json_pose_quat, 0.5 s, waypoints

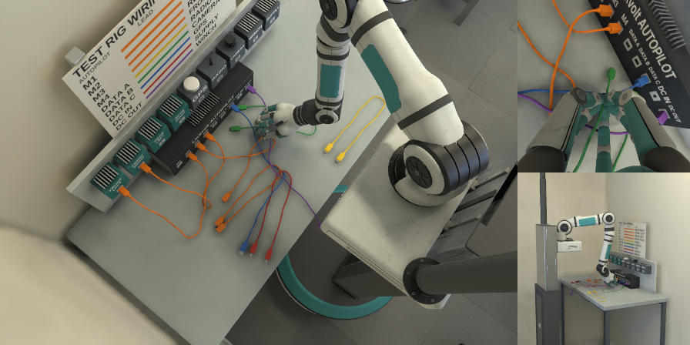R 491 -6 889, 63 42 -66, 36 -90 -23, 5, tips 0 -11 144, 9 -3 143, 6 8 144, -5 8 144, -9 -4 144. Base. Camera 192 420 2126, 16 -24 -96, -79 -61 2
{"arm": {"position": [0.491, -0.006, 0.889], "rotation": [0.179, -0.903, -0.124, -0.371], "gripper": 0.005, "thumb": [0.000, -0.011, 0.144], "index": [0.009, -0.003, 0.143], "middle": [0.006, 0.008, 0.144], "ring": [-0.005, 0.008, 0.144], "little": [-0.009, -0.004, 0.144]}, "base": [0.000, 0.000, 0.000]}

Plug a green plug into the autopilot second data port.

{"arm": {"position": [0.486, 0.001, 0.896], "rotation": [0.169, -0.906, -0.090, -0.379], "gripper": 0.012, "thumb": [0.000, -0.015, 0.147], "index": [0.013, -0.004, 0.147], "middle": [0.009, 0.011, 0.147], "ring": [-0.009, 0.012, 0.147], "little": [-0.014, -0.005, 0.147]}}
